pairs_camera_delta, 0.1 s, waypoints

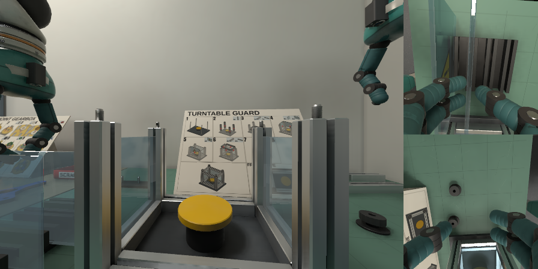R 303 -68 201, 1 100 0, -10 0 -100, 43, tips 0 -30 145, 12 30 146, -12 30 147. L -286 26 208, 0 100 0, 9 0 100, 10, tips 0 14 146, 12 -13 147, -12 -13 147. Base. Head 6 0. Camera 173, 0 -100 0

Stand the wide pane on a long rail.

R: position x=-1 y=+0 z=+0 rotation rx=+0.0 ry=-0.9 rz=+0.0 grip=+1 thumb thumb_x=+0 thumb_y=+0 thumb_z=+0 index index_x=+0 index_y=+0 index_z=+0 middle middle_x=+0 middle_y=+0 middle_z=+0 | L: position x=+0 y=+5 z=+1 rotation rx=+0.0 ry=+0.5 rz=+0.0 grip=-1 thumb thumb_x=+0 thumb_y=+0 thumb_z=+0 index index_x=+0 index_y=+1 index_z=+0 middle middle_x=+0 middle_y=+0 middle_z=+0 | base forward=+0 left=+0 turn_left=+0.0 | head pan=-0.7 tilt=+0.2
